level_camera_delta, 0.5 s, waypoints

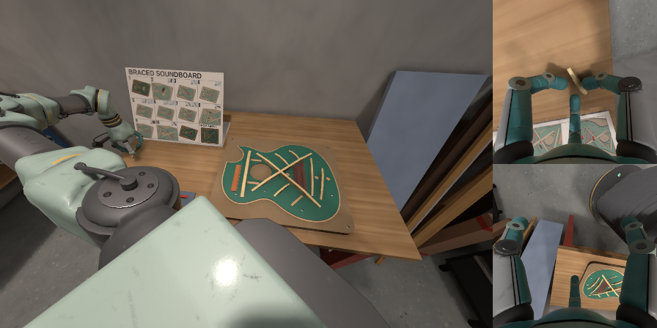R 431 310 -71, 0 100 0, -91 0 42, 142, tips 0 -82 147, 71 41 147, -71 41 147. L -491 517 506, 0 100 -1, -100 0 -9, 25, tips 0 20 133, 18 -10 133, -18 -10 133. Base. Head 45 50. Camera 530, 0 77 64, 100 0 0

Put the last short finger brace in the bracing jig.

R500500499500501500500i500500500 L499504500500500500501t500500500i500500500m500500500 B500500500
